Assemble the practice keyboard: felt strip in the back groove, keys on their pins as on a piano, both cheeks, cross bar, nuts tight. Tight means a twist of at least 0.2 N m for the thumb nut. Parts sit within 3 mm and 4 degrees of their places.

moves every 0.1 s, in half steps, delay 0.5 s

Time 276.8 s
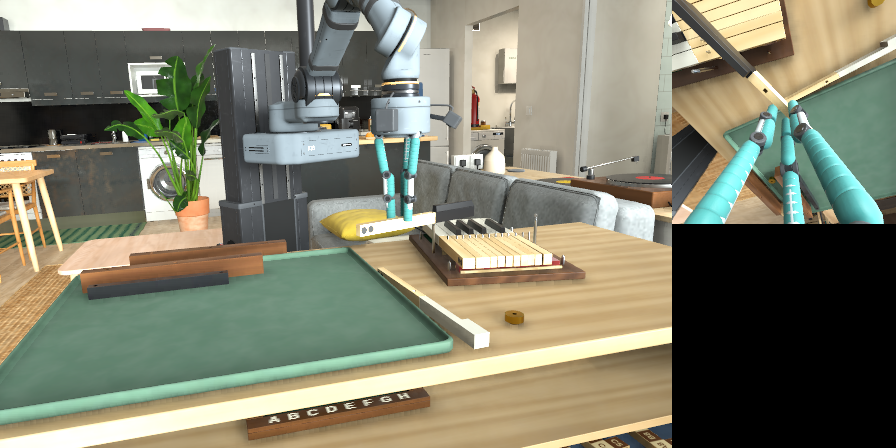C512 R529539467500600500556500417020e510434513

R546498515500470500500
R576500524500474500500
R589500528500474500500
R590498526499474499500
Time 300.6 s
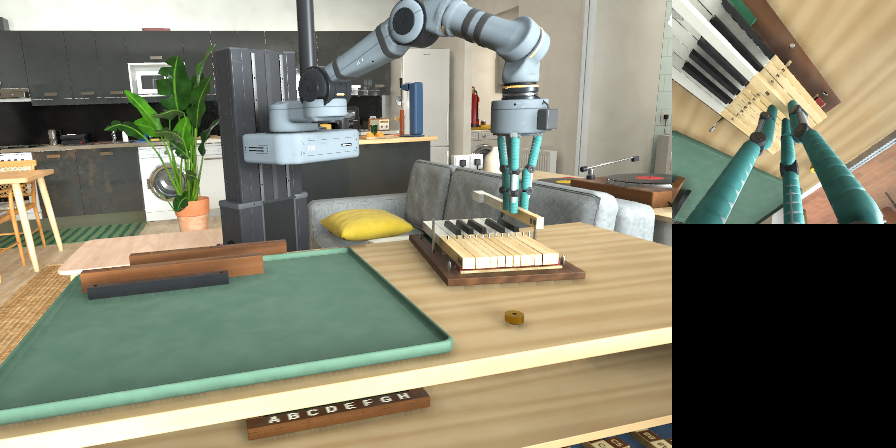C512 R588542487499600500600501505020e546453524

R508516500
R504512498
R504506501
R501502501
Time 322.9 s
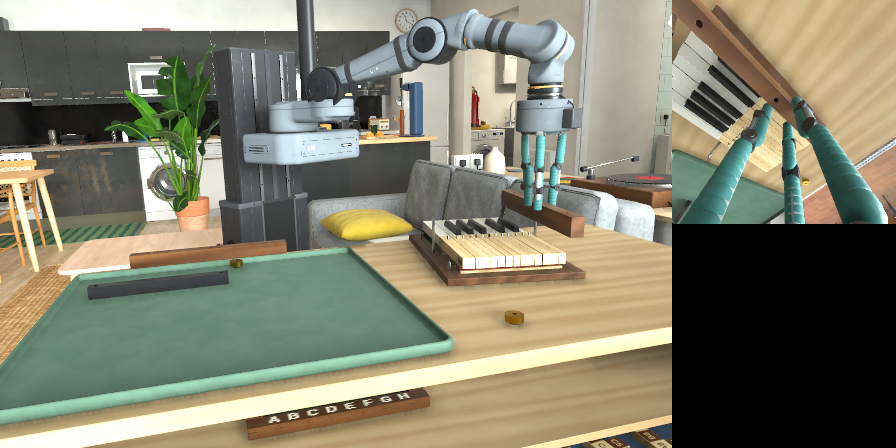C512 R602542496500600500600500505036e555459531

R499526501
R499532501
R500536503
R500536503
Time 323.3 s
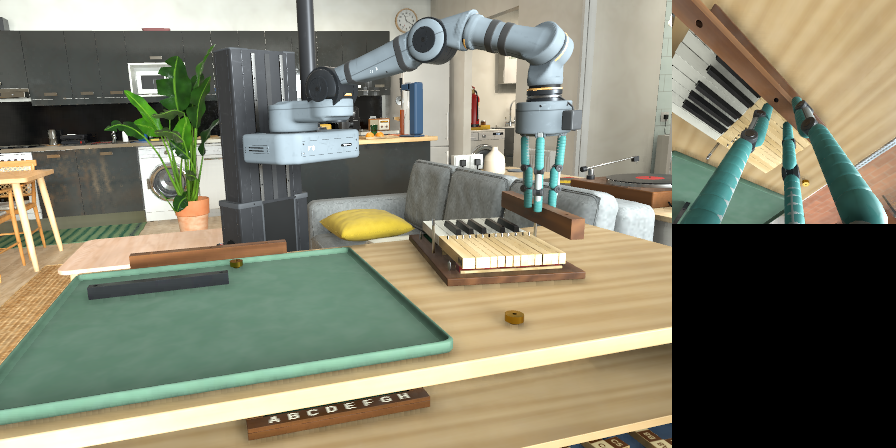C512 R602542496501600501600499505036e555459530

R501522501
R499528501
R501530501
R500528500
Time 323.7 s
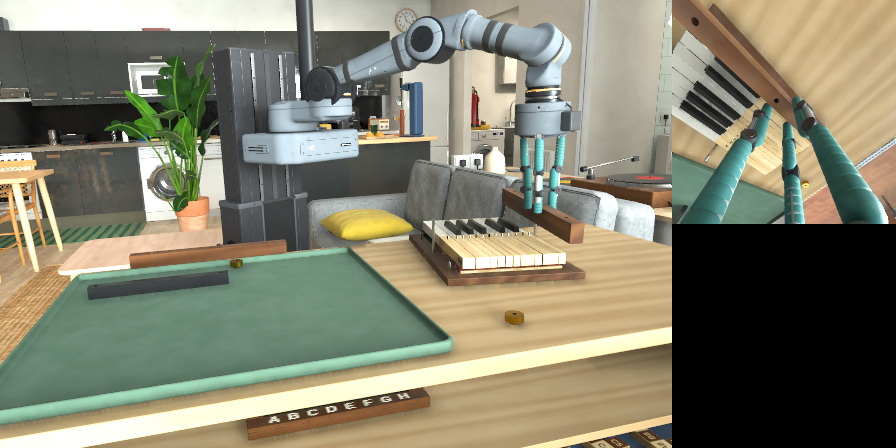C512 R601545496501600501600499505036e555460530

R500532500
R501530499
R501522499
hold
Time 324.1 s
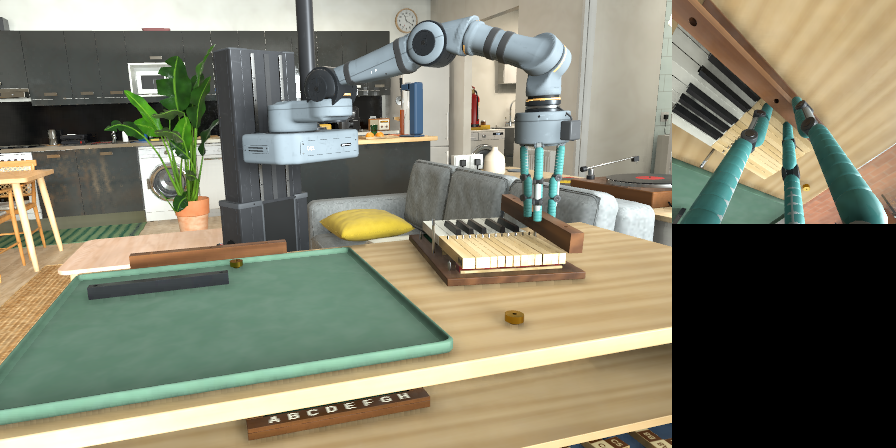C512 R602548496501600499600499505036e555461530

hold
hold
R501514499
R501512499
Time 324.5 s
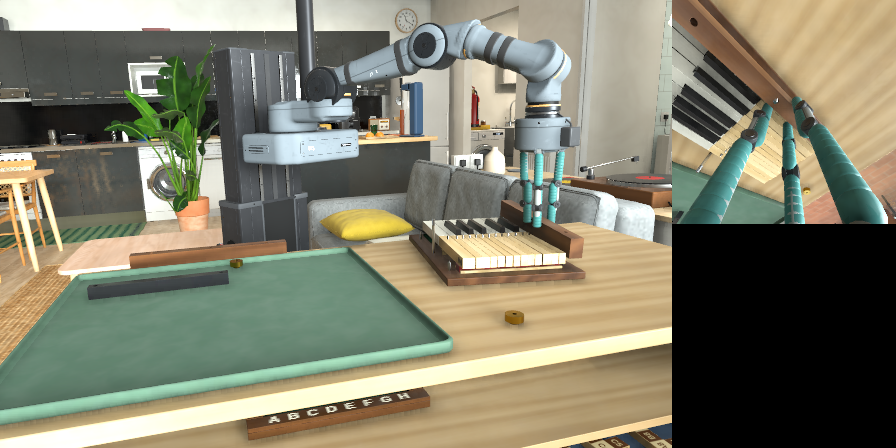C512 R602550496500600500600500506036e556463530

R501510499500502500500
R500506500
R499504499499500501500
R499500499497500500500
R500498500
R500494500
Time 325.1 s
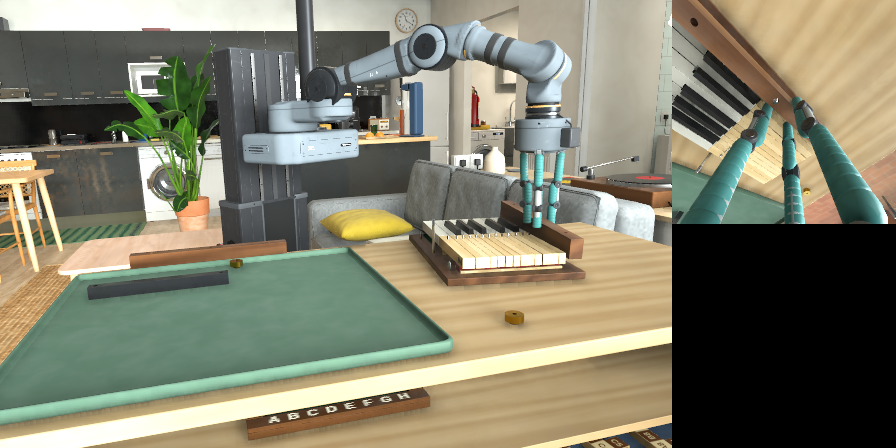C512 R602550496501600500600500505036e555462530

hold
R499498499
hold
hold
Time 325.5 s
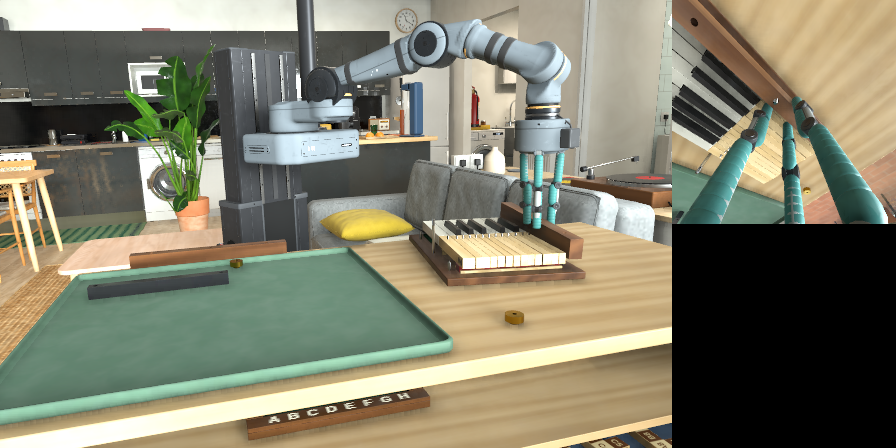C512 R602551496501600498600500505036e555460531

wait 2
R499498499499500499500
hold
R499498499497500500500
hold
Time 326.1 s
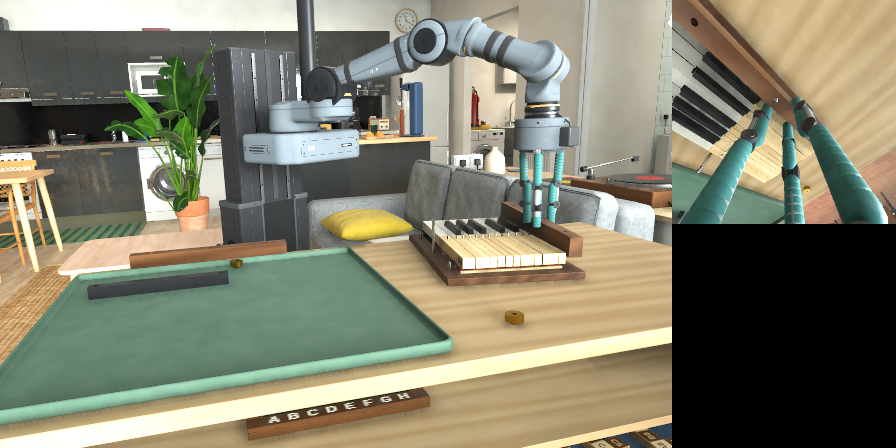C512 R602550496501600498600499505036e555460531

hold
R501502499
hold
R501504499
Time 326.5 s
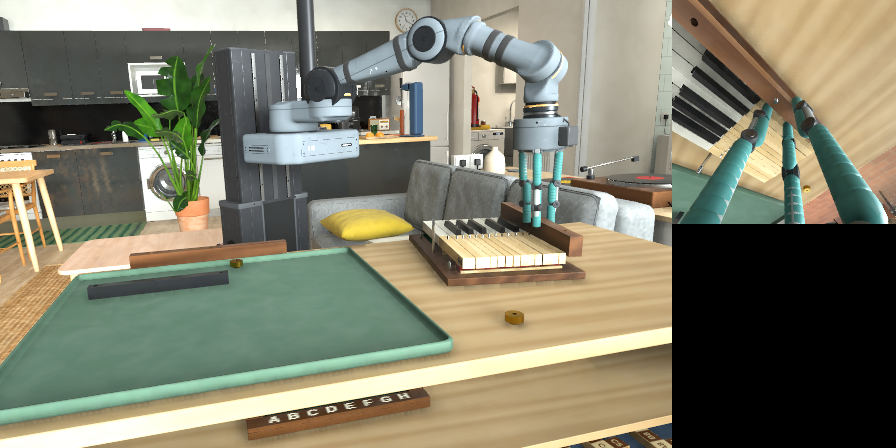C512 R601550496501600497600499505036e554459531

hold
R500502497
R500502497
hold
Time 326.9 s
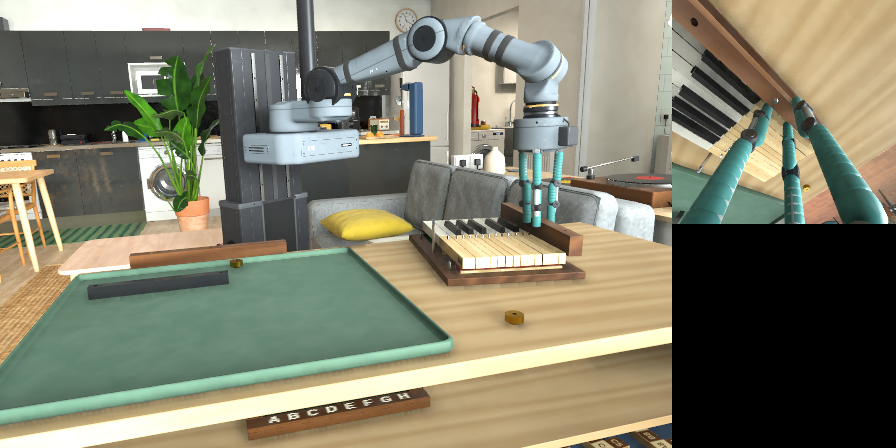C512 R601550496501600496600499505036e555459531

hold
hold
hold
R500502500
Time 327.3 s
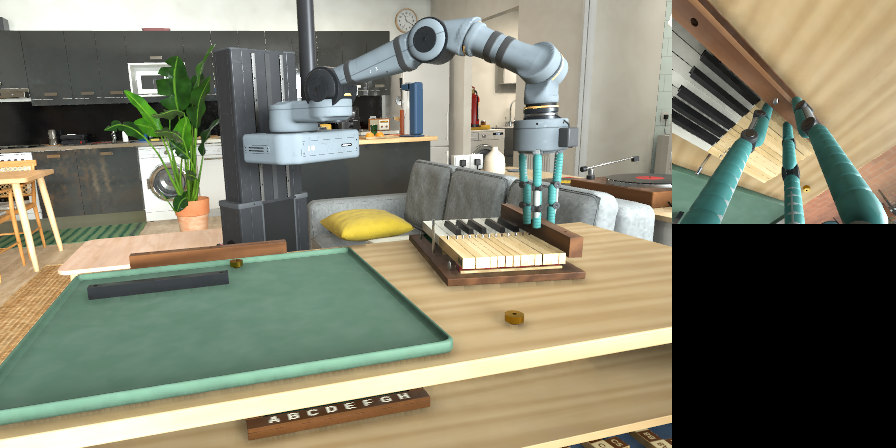C512 R602551496501600496600499505036e555459531

hold
R500500503
R500500503
R500502503
R500504503
R500504503
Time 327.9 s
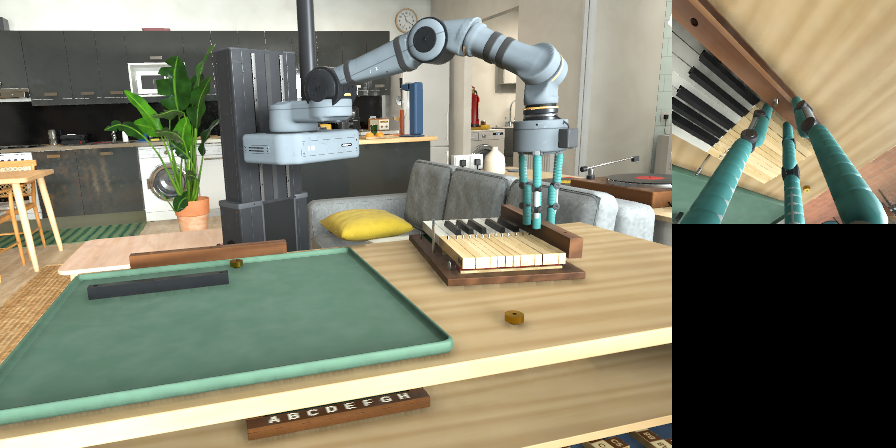C512 R601551496501600496600499505036e555459531

R499504501
R499502501
R499502501
hold
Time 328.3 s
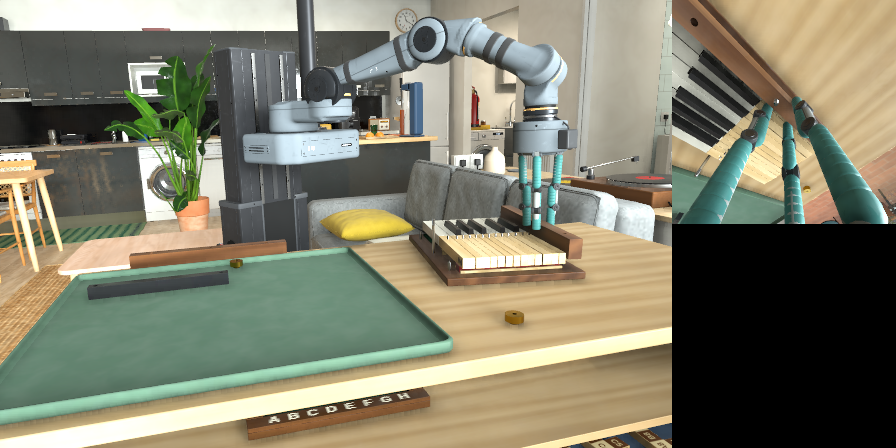C512 R601552497501600496600499505036e555459531

R500502500
hold
hold
hold
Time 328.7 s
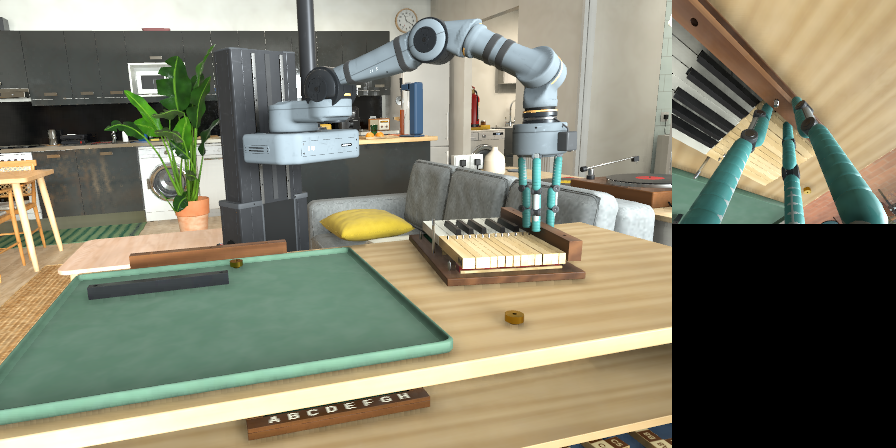C512 R601553497501600496600499505036e555459531

hold
R499500501
R499502501
R499504501
R499504501
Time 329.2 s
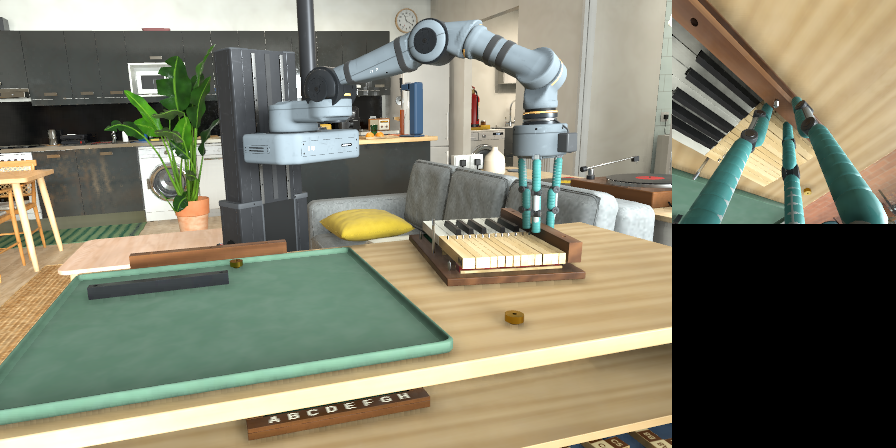C512 R601553497501600496600499505036e555460531

R497506500
R497504500
R499504501
R499504501
hold
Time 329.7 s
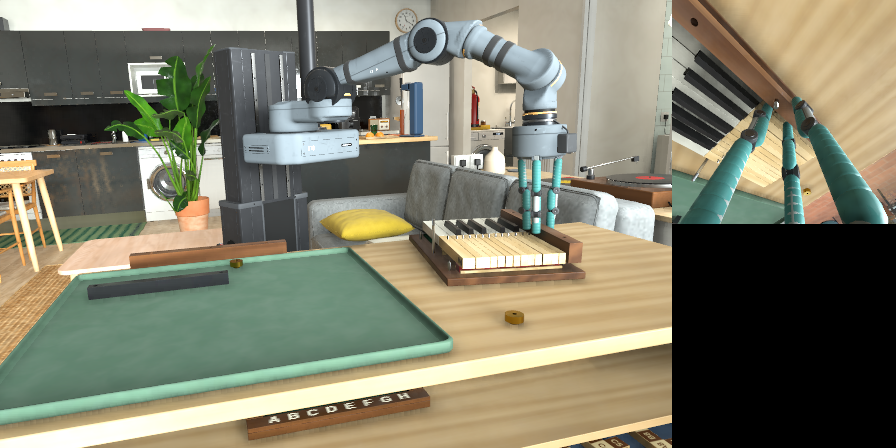C512 R601554497501600496600499505036e555459531

R497502500
hold
hold
hold
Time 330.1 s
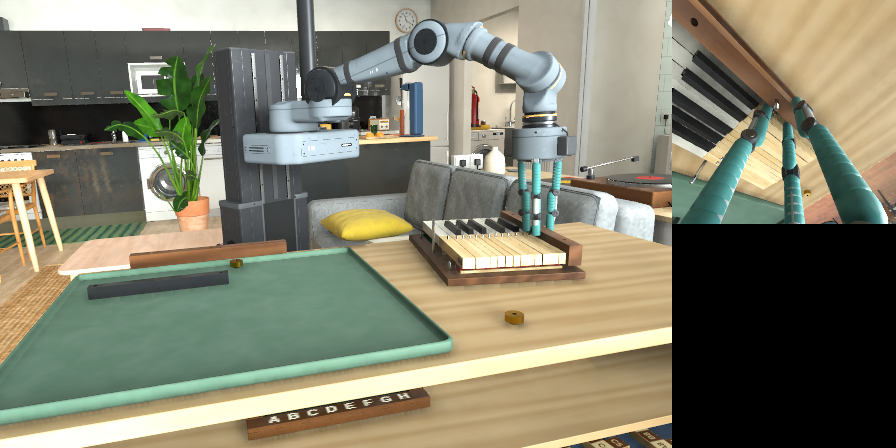C512 R601555497501600496600499505036e555460531

hold
R497502500500500500515
R497502500500500500509
hold
R500500500
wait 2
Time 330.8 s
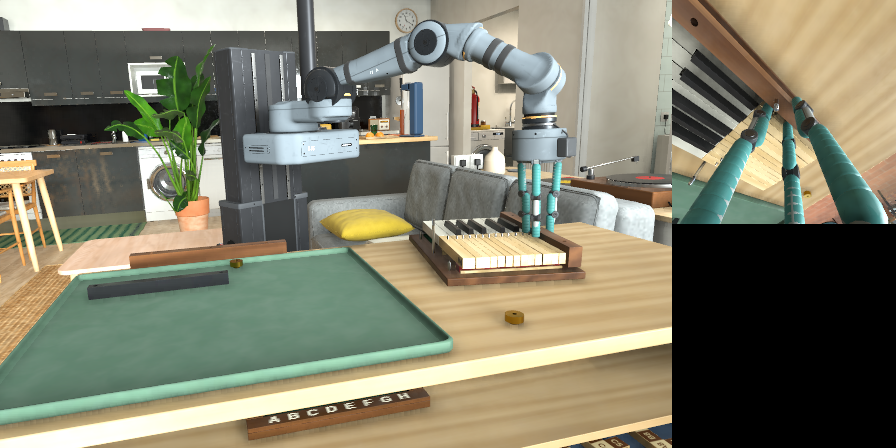C512 R601556497501600496600499506036e555460531

hold
hold
R501496501
R503488500
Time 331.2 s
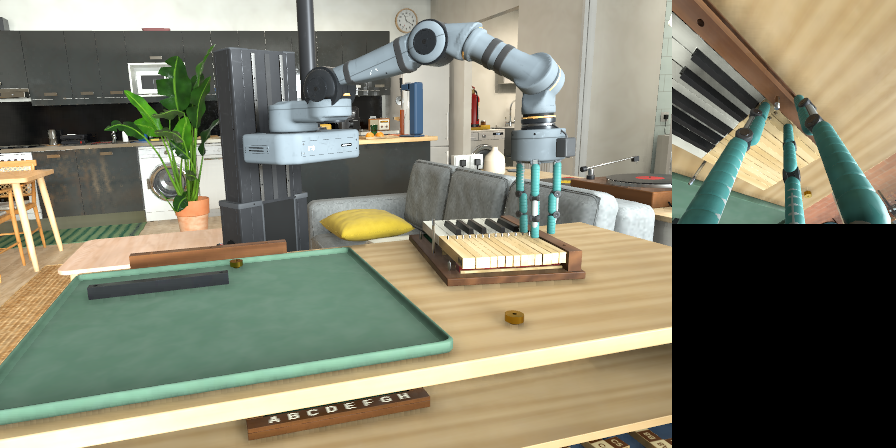C512 R601556496501600496600499505045e555460531

R501480499
R499474499
R496472499501502501500
R491470497503504500500
R481464496504506501500
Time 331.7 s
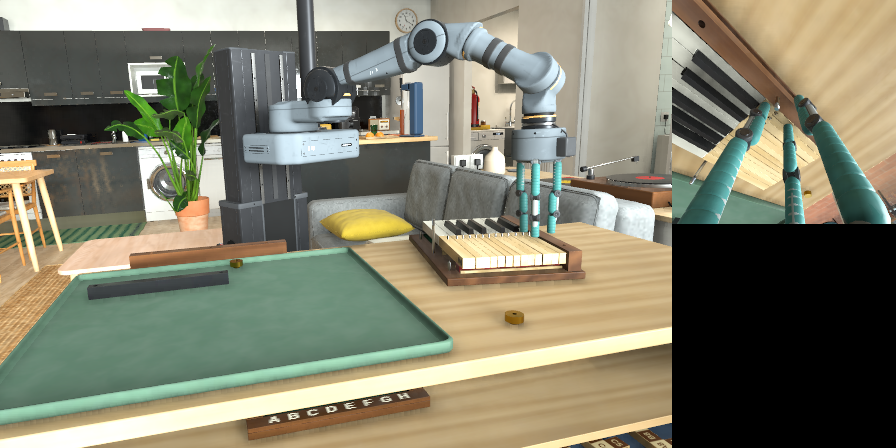C512 R601554497501600496600499506045e555460531

R470460494504508501500
R453466489504512501500
R437478485504514501500e454460482
R423492486503516503500
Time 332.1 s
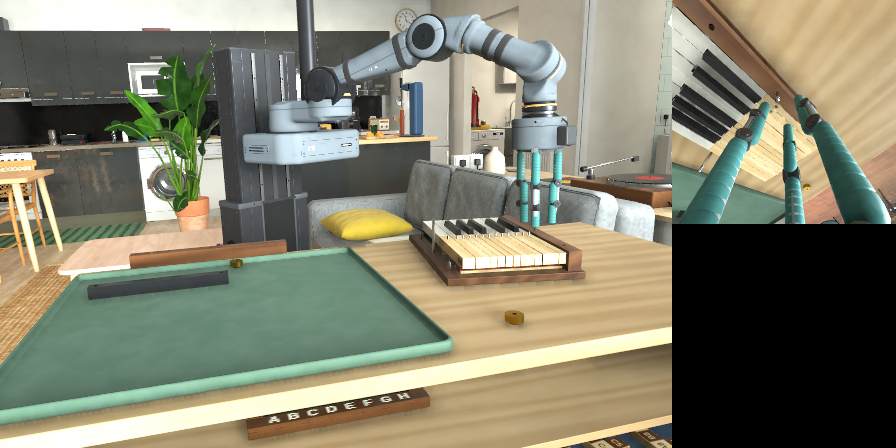C512 R600549496501600497600499504045e554456531

R412500486501520501500
R408500491500522500500
R406500492501520501500
R408500491501520501500
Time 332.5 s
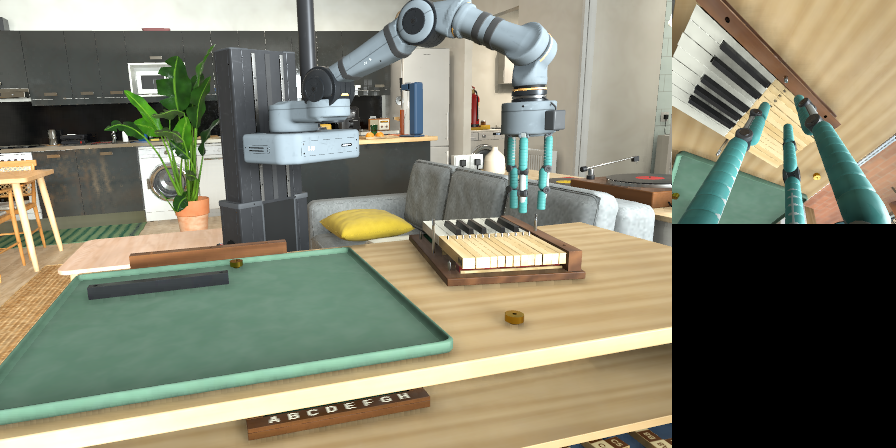C512 R591541494501600499600499496045e546448529

R409502489501520501500
R409500489501520501500
R408498491501522501500
R409500500501522501500
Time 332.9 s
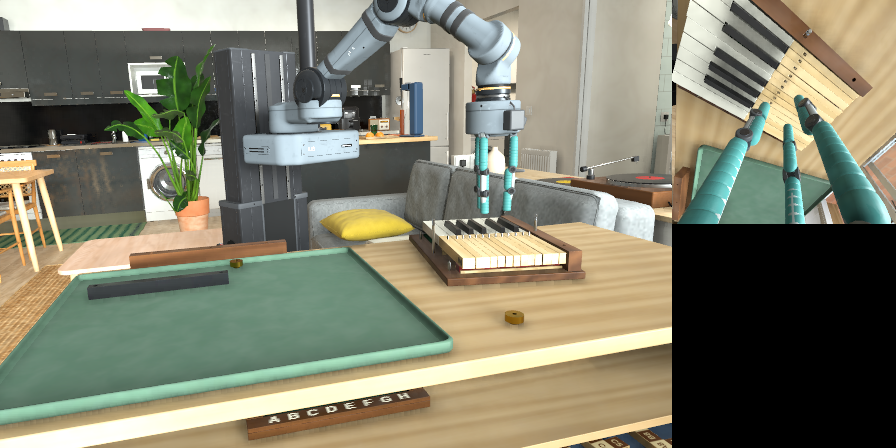C512 R574541492501600499598499482045e537439527

R408506510501520501500
R407506517500520503500
R407504517500522503500
R410502515500522500500
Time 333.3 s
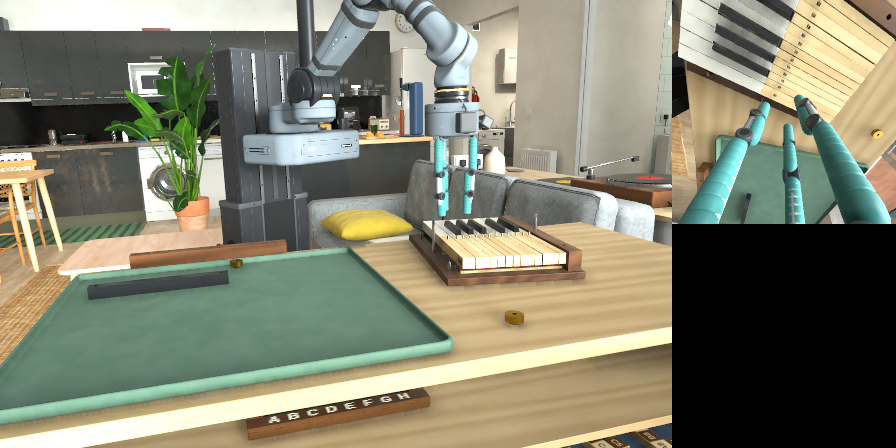C512 R551541490501600500594499465045e521430524

R411502513501520501500
R413504514501520501500e442484495
R413506517501520501500
R409504516501522501500
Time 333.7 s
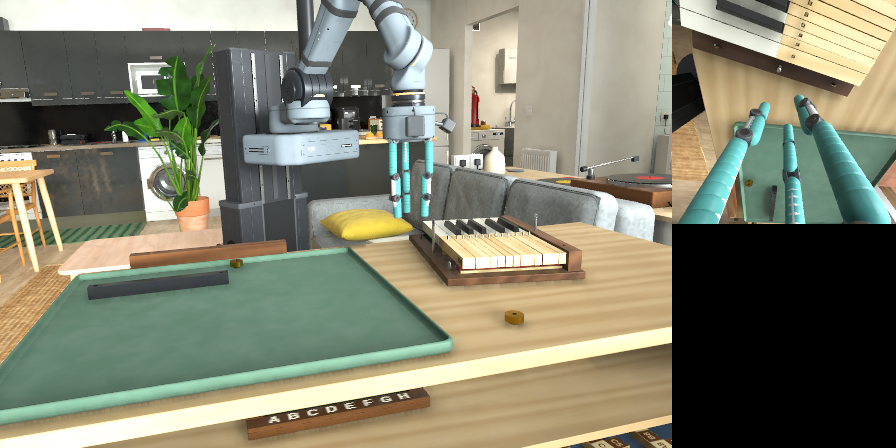C512 R533542493500600500588500453045e512425525

R407502515501522501500
R410502515500520500500
R413504514500520500500
R411502513501522501500
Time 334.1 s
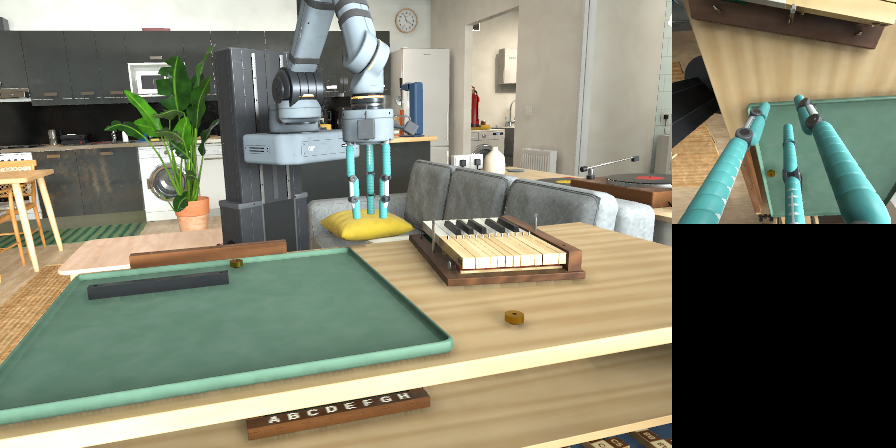C512 R511543497500600500578500438045e496420525

R411500516501520501500
R410500515501520501500
R410500515501522501500
R410500515499522501500
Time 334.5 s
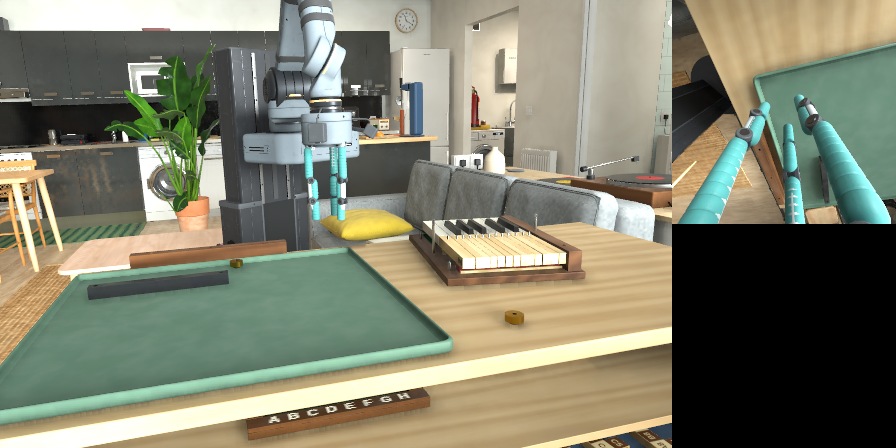C512 R491544501501600499567499426045e483417526

R413500514499520501500
R414500513501520501500
R413504512501520501500
R410512509501520501500
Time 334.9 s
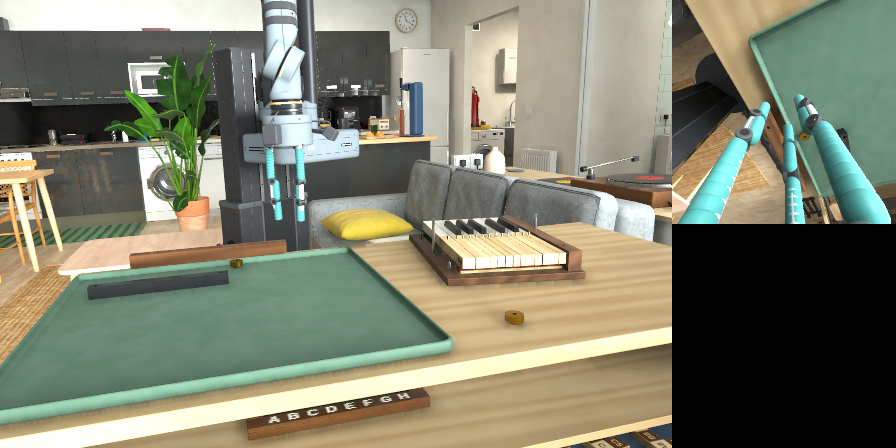C512 R472544504501600500554500416045e469416527

R408522508501520501500
R410526503499520501500
R415526500499520501500
R445524503499514501500
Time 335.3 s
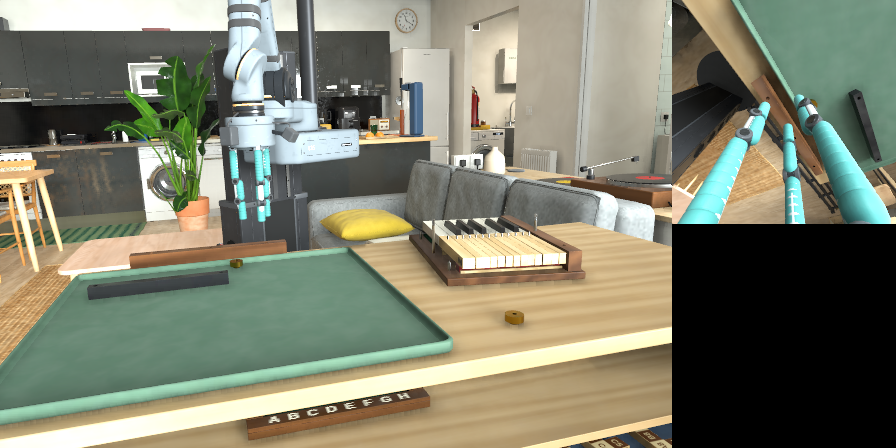C512 R452544507500600500540500408045e455416529

R476522502
R497516500
R501510499501500501500
R501504499
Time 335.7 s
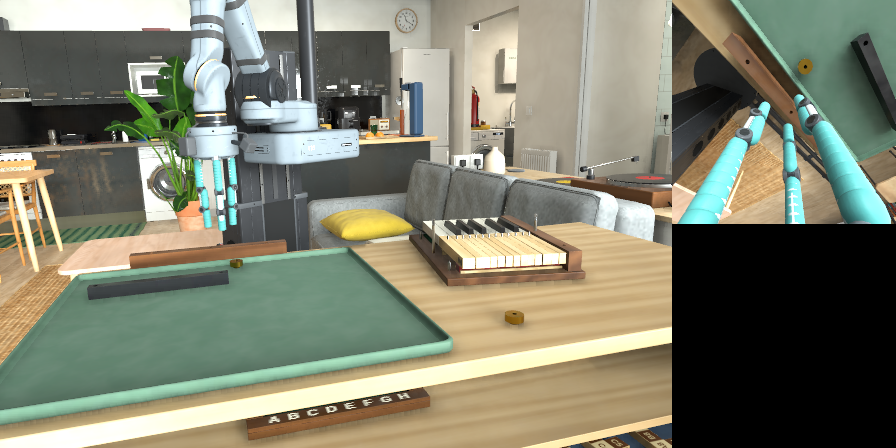C512 R435549509501600500527500404045e443419527

hold
hold
R501504501
R501510501
